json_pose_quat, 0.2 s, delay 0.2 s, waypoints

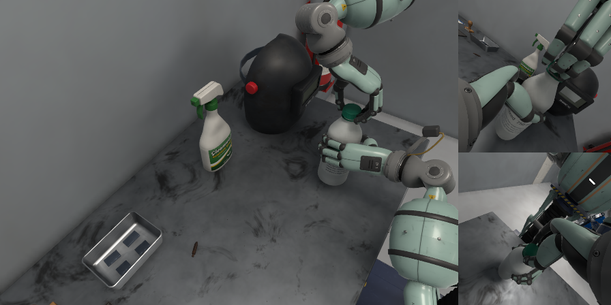R 480 -4 1100, 0 1 -100, -97 -24 0, 28, tips 23 25 124, 20 70 126, 4 66 125, -12 62 122. L 484 -10 1006, 61 -67 -41, -74 -67 -1, 64, tips 14 -8 124, 20 -86 125, 3 -88 125, -13 -90 121. Camera 365 554 1571, 42 -50 -76, -80 -59 -6
{"right": {"position": [0.480, -0.004, 1.100], "rotation": [0.002, -0.786, 0.618, 0.003], "gripper": 0.028, "thumb": [0.023, 0.025, 0.124], "index": [0.020, 0.070, 0.126], "middle": [0.004, 0.066, 0.125], "ring": [-0.012, 0.062, 0.122]}, "left": {"position": [0.484, -0.010, 1.006], "rotation": [0.217, 0.766, -0.344, 0.498], "gripper": 0.064, "thumb": [0.014, -0.008, 0.124], "index": [0.020, -0.086, 0.125], "middle": [0.003, -0.088, 0.125], "ring": [-0.013, -0.090, 0.121]}}

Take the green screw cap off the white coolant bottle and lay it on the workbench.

{"right": {"position": [0.480, -0.004, 1.102], "rotation": [0.001, -0.970, 0.244, 0.000], "gripper": 0.013, "thumb": [0.016, 0.058, 0.112], "index": [0.020, 0.046, 0.119], "middle": [0.005, 0.057, 0.121]}, "left": {"position": [0.482, -0.008, 1.008], "rotation": [0.263, 0.732, -0.408, 0.478], "gripper": 0.048, "thumb": [0.018, -0.043, 0.118], "index": [0.020, -0.068, 0.124], "middle": [0.004, -0.078, 0.123], "ring": [-0.012, -0.083, 0.121]}}
